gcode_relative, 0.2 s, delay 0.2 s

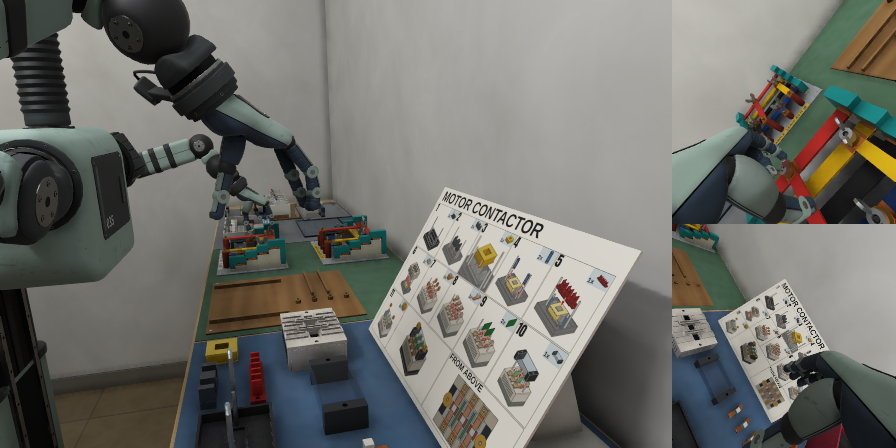R 369 -294 304, -1 0 -100, 95 30 -1, 81, tips 13 -10 103, 18 89 104, 3 90 105, -11 90 102. L 355 514 93, 0 1 -100, -100 -4 0, 33, tips 13 -9 104, 12 -72 106, 5 -37 63, -8 -34 55. Base. Camera 367 -781 394, 16 96 -23, 98 -17 -4

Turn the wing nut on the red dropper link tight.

T2 G91 G1 X4.2 Y17.6 Z0.2 A0.0 B0.0 C0.0 S31.8
T2 M100 (index) 0.4 1.7 -0.1
